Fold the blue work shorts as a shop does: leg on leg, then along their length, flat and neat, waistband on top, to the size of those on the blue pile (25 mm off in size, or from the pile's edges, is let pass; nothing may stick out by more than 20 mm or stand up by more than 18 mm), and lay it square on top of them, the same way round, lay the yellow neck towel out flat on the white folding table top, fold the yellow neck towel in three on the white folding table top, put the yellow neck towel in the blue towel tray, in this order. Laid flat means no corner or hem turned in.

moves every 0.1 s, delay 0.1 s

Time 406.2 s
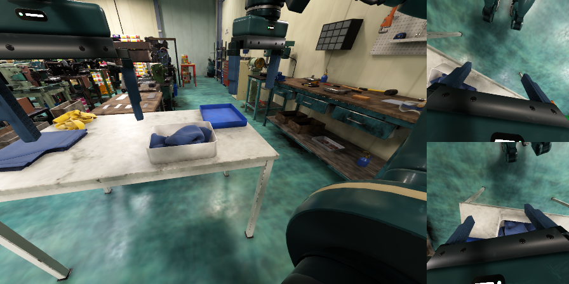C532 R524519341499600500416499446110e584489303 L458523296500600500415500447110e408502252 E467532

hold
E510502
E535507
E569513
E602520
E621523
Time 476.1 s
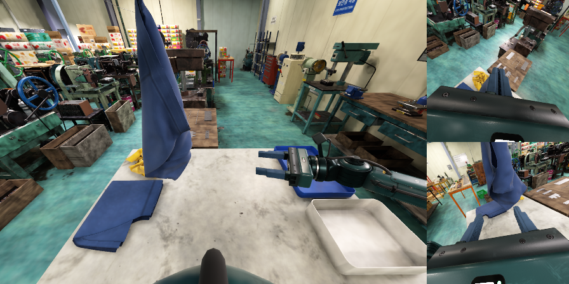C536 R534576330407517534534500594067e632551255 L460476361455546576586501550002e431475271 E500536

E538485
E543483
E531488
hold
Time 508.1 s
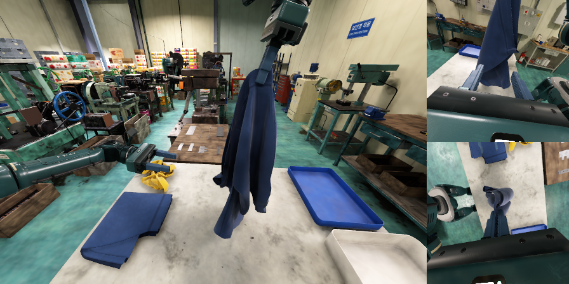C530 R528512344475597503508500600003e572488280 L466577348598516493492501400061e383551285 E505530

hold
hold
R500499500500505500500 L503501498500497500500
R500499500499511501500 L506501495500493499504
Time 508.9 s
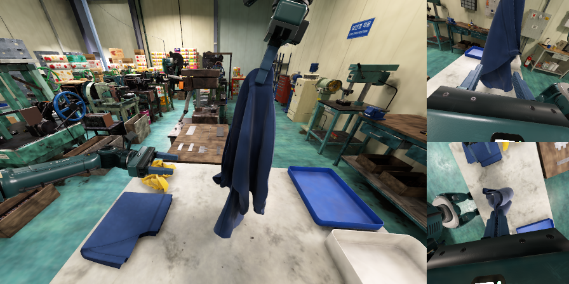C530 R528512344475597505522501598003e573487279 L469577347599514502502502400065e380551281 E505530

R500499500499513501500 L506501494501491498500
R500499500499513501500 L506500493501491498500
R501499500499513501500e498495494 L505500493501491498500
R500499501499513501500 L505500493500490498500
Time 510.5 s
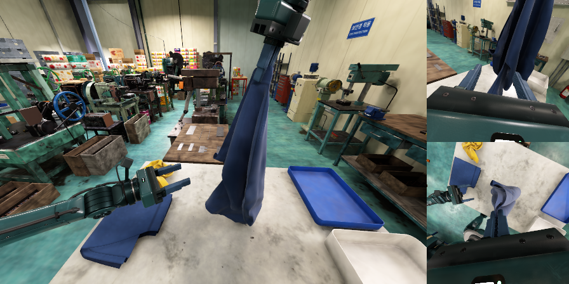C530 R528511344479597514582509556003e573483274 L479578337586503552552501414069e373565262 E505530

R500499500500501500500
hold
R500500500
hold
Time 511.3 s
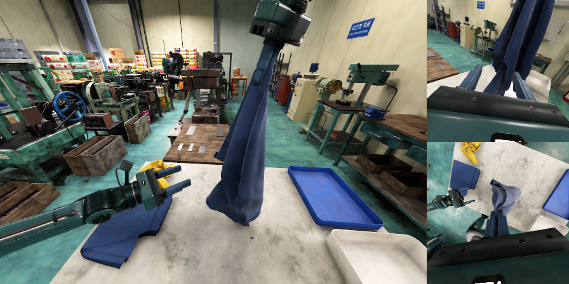C530 R528512344480597514585510551003e573484274 L479578336584503555555501416066e373567260 E505530

hold
hold
hold
hold
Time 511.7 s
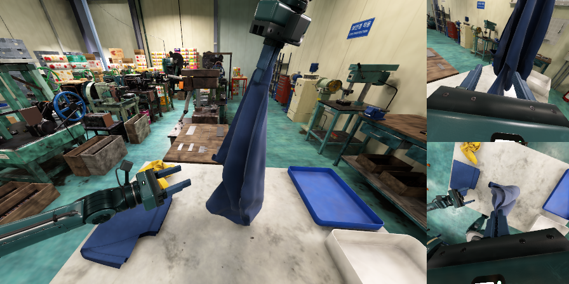C530 R528512344480597514585510551003e573484274 L479578336584503555555501416066e374568260 E505530

hold
hold
hold
hold
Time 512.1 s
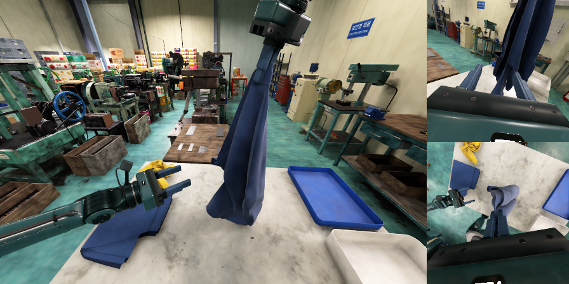C530 R529512344480597514585510551003e573484274 L479578336584503555555501416066e374567260 E505530

hold
hold
hold
hold
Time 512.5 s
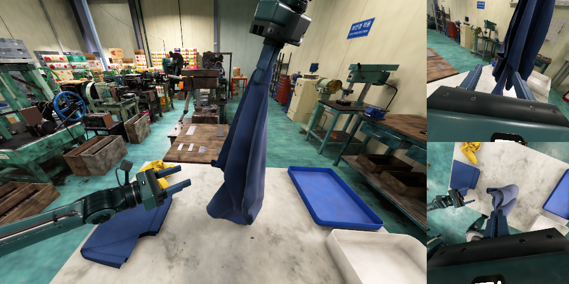C530 R528512344480597514585510551003e573484274 L479578336584503555555501416066e374567260 E505530

hold
hold
hold
hold
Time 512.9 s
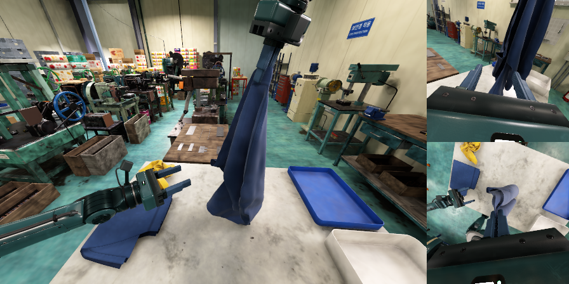C530 R528512344480597514585510551003e573484274 L479578336584503555555501416066e373567260 E505530

hold
hold
hold
hold
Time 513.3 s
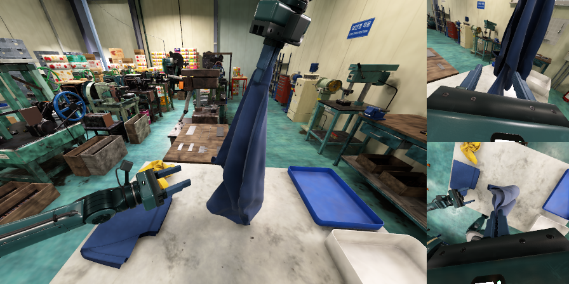C530 R528512344480597514585510551003e573484274 L479578336584503555555501416066e373567260 E505530

hold
hold
hold
hold
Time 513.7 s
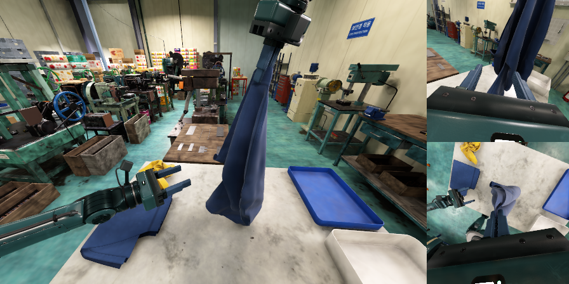C530 R528512344480597514585510551003e573484274 L479578336584503555555501416066e373567260 E505530

L501500500500500500503
L503499504502503500500
L505498507504506501496
L504498510505507501500
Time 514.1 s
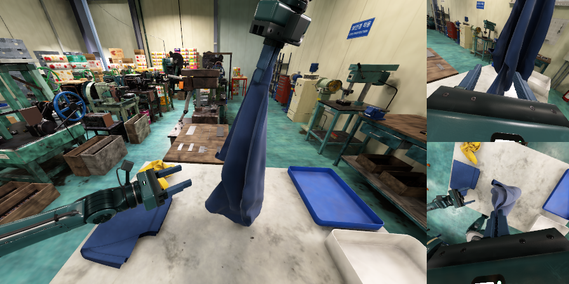C530 R528512344480597514585510551003e573483274 L479579336584503555555501416069e374566262 E505530

L505499510506508501494
L507498513508511502500
L509498515509514503500
R500499500 L510498517509515503500
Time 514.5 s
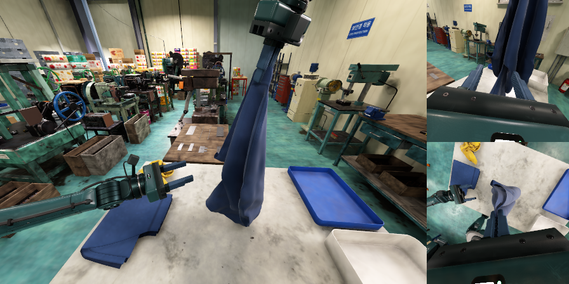C530 R528512344480597514585510551003e573483274 L482578341590499543543511410062e376560271 E505530

L510499516509514503497
L509498516509514503500
L509498516510514503500
L510498516510514503500
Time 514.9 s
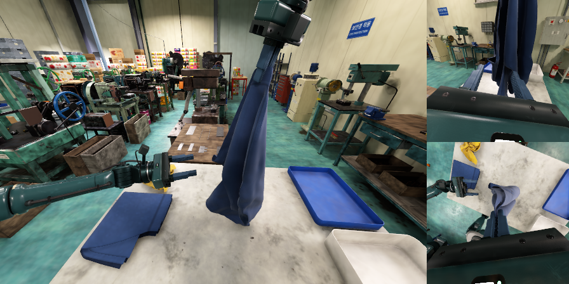C530 R528512344480597514585510551003e573483274 L486577348597499523522524406059e382557283 E505530

L510498515509514502497
L510497515509514502500
L509498516510514502500
L509498517510514502500
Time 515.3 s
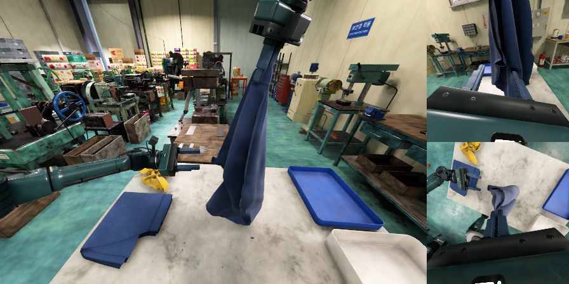C530 R528512344480597514585510551003e573483274 L490576354600501502502537407056e392556294 E505530

L507499514508512502500
L504498508
L501499502501501501503
hold
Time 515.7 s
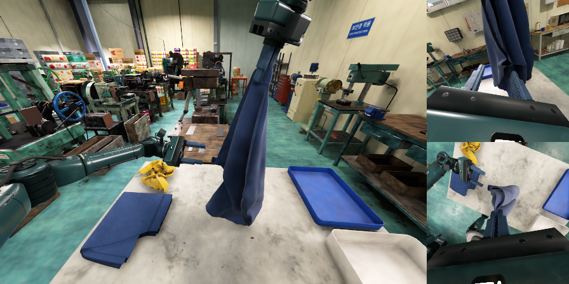C530 R528512344480597514585510551003e573483274 L492576359599504486486547413056e403556303 E505530

L500500500500500500495
hold
hold
hold
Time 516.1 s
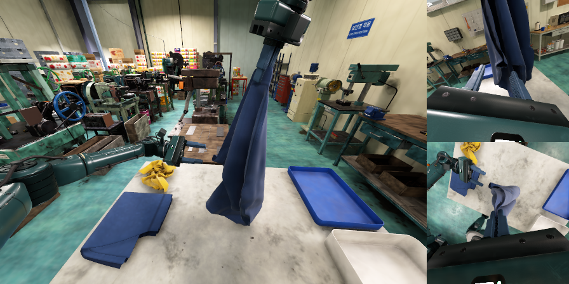C530 R528512344480597514585510551003e573483274 L492576359599504486486547413054e403556303 E505530

hold
hold
hold
hold
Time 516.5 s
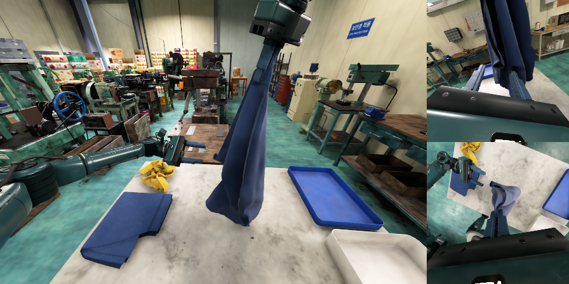C530 R528512344480597514585510551003e573483274 L492576359599504486486547413054e403556303 E505530

hold
hold
hold
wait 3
L509500497e502497502
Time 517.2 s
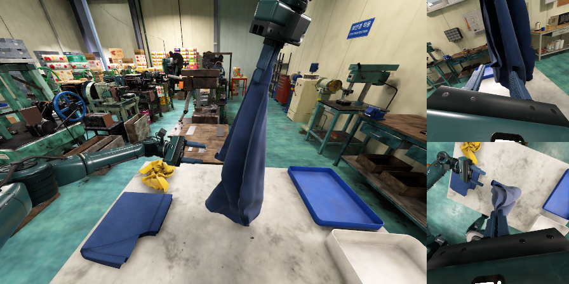C530 R528512344480597514585510551003e573483274 L492576359599504486486547413054e403556303 E505530

L518501495
L524501495
L523502496
L523502496
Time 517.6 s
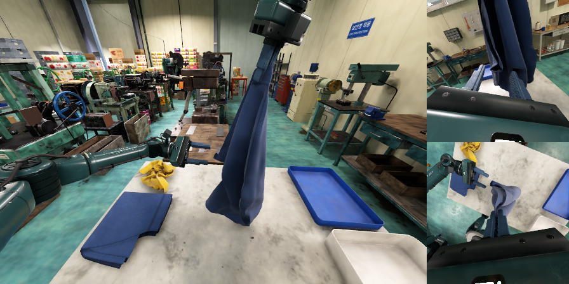C530 R528511344480597514585510551003e573483274 L498576358599504486486547413054e405556304 E505530

L522502495
L522501496
L521500496
L514500497
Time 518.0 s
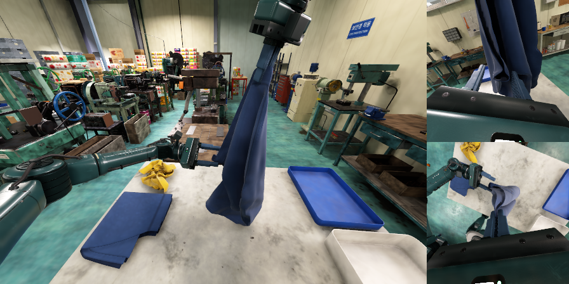C530 R528511344480597514585510551003e573483274 L508577356599504486486547413054e409557306 E505530

hold
hold
hold
hold
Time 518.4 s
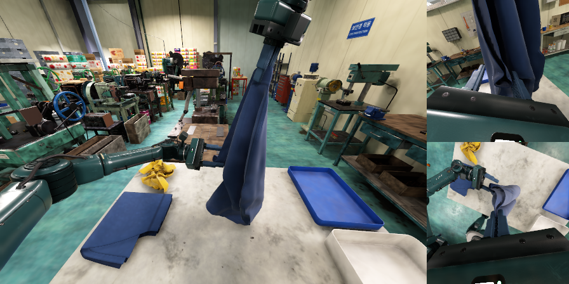C530 R528511344480597514585510551003e573483274 L511577356599504486486547413054e411557307 E505530

hold
L500500500500500500460
L500500500500500500460
L500500500500500500460
